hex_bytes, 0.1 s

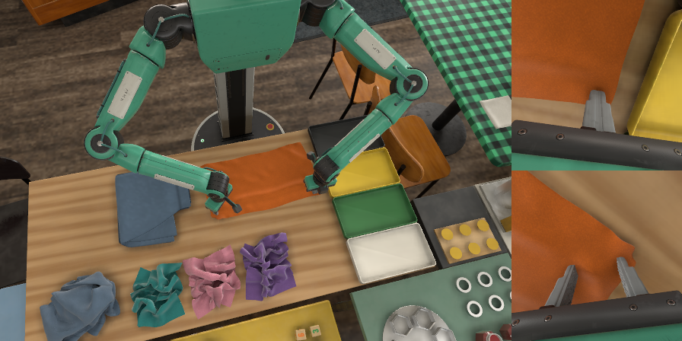R -93 1280 425, -1 100 0, -52 -1 -86, 56. L 277 1279 491, -1 100 0, 97 1 24, 0. Base. Camera 1293, 3 91 41, 100 -3 0

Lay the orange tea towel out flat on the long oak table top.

8008008008008008007D5800800800800800800FFF800800800
